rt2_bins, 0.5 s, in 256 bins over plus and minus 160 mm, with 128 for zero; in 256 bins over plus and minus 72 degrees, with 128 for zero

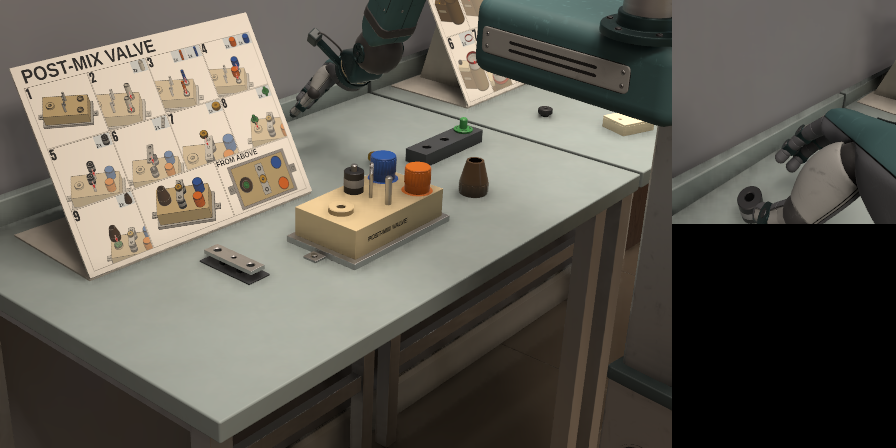R 779 -112 80, 55 40 -73, 59 -81 0, 46, tips 15 16 124, 21 77 125, 4 78 125. Base. Camera -622 1070 731, 67 -60 -43, -67 -75 1

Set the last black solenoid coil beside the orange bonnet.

0 149 145 100 128 128 131 168 128 133 128 128 122 128 129 123 128 128 128 128
